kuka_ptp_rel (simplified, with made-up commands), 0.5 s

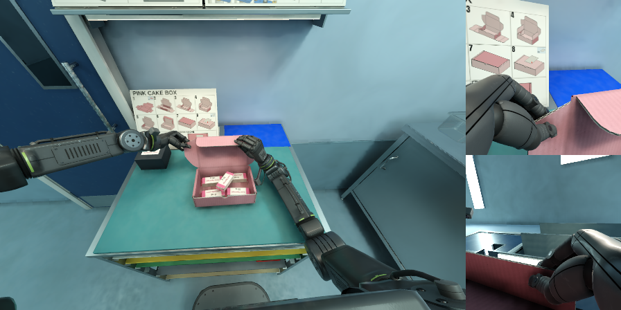R joints 21 13 -16 76 -24 59 43, 569 -64 1062, 63 77 11, -26 8 96, 0, tips 18 39 102, 18 48 107, 5 45 105, -10 41 103, -24 40 92. L joints 96 51 -115 94 122 -14 32, 595 127 1036, -7 -76 -64, -100 5 4, 0, tips 14 -36 104, 17 -46 106, 3 -43 105, -10 -41 102, -23 -40 92. Torso joints 780. Base. Head -5 46. Camera 133 -5 1451, 69 -6 -72, -9 -100 0

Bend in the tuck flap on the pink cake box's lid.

R: PTP_REL {A1 -5.97, A2 2.77, A3 -0.20, A4 11.47, A5 -0.16, A6 -7.68, A7 3.48}
R: SET_thumb({thumb_x -0.3, thumb_y -3.5, thumb_z 3.3})
R: SET_index({index_x 0.5, index_y 3.0, index_z 2.0})
R: SET_middle({middle_x 0.0, middle_y 1.1, middle_z 0.8})
R: SET_ring({ring_x -0.8, ring_y 3.0, ring_z 1.2})
R: SET_little({little_x 0.4, little_y 0.0, little_z 0.8})
L: PTP_REL {A1 6.62, A2 1.60, A3 -8.74, A4 6.35, A5 0.66, A6 6.17, A7 0.79}
L: GRIP(0.4)
L: SET_thumb({thumb_x -1.0, thumb_y 0.5, thumb_z 1.2})
L: SET_index({index_x -0.7, index_y 0.5, index_z -0.9})
SET_torso({t1 0.8})
